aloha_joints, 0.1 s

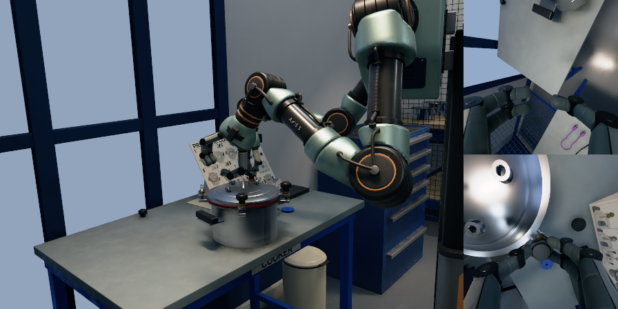R joints 28 -6 77 -6 -105 36, 558 -191 192, 0 0 -100, 83 -56 1, 19, tips 0 -20 144, 12 17 146, -12 17 146. L joints -12 28 141 19 -90 21, 437 282 320, 58 0 -81, -81 0 -58, 25, tips 0 22 130, 12 -20 131, -12 -20 130. Torso joints 943. Base. Camera -45 1125 556, 45 -87 -20, -89 -45 -4
[-0.203, 0.488, 2.461, 0.327, -1.575, 0.371, 0.20, 0.000, 0.022, 0.130, 0.012, -0.020, 0.131, -0.012, -0.020, 0.130, 0.482, -0.112, 1.346, -0.106, -1.825, 0.624, 0.15, 0.000, -0.020, 0.144, 0.012, 0.017, 0.146, -0.012, 0.017, 0.146, 0.943, 0.000, 0.000, 0.000]

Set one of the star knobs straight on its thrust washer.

[-0.199, 0.485, 2.458, 0.326, -1.577, 0.368, 0.20, 0.000, 0.022, 0.130, 0.012, -0.021, 0.130, -0.012, -0.020, 0.130, 0.486, -0.112, 1.333, -0.105, -1.816, 0.629, 0.05, 0.000, -0.016, 0.142, 0.012, 0.016, 0.144, -0.012, 0.016, 0.144, 0.943, 0.000, 0.000, 0.001]
